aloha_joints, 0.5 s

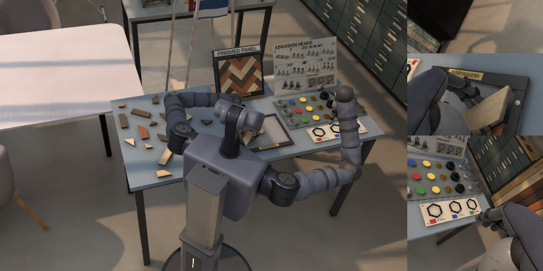R joints 77 36 -30 99 51 -115 32, 572 -255 361, 0 0 -100, 100 0 0, 96, tips 15 -12 123, 21 106 124, 4 106 125, -13 107 122, -28 104 102. L joints 73 43 -85 92 103 -55 -46, 525 109 46, 0 0 -100, -9 100 0, 30, tips 15 -23 124, 24 -68 126, 7 -69 125, -10 -43 56, -22 -42 51. Torso joints 704. Base. Camera -859 -386 1530, 61 34 -72, 52 -85 5
[1.271, 0.747, -1.488, 1.602, 1.795, -0.954, -0.795, 0.31, 0.015, -0.023, 0.124, 0.024, -0.068, 0.126, 0.007, -0.069, 0.125, -0.010, -0.043, 0.056, -0.022, -0.042, 0.051, 1.344, 0.623, -0.520, 1.721, 0.896, -2.011, 0.567, 1.00, 0.015, -0.012, 0.123, 0.021, 0.106, 0.124, 0.004, 0.106, 0.125, -0.013, 0.107, 0.122, -0.028, 0.104, 0.102, 0.704, 0.000, 0.000, 0.000]

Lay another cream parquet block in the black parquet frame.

[1.350, 0.675, -1.592, 1.589, 1.686, -1.001, -0.655, 0.16, 0.016, -0.043, 0.120, 0.023, -0.057, 0.123, 0.006, -0.061, 0.123, -0.010, -0.043, 0.056, -0.021, -0.042, 0.051, 1.344, 0.624, -0.519, 1.720, 0.897, -2.010, 0.566, 1.00, 0.015, -0.012, 0.123, 0.021, 0.106, 0.124, 0.004, 0.106, 0.125, -0.013, 0.107, 0.122, -0.028, 0.104, 0.102, 0.703, 0.000, 0.000, 0.000]
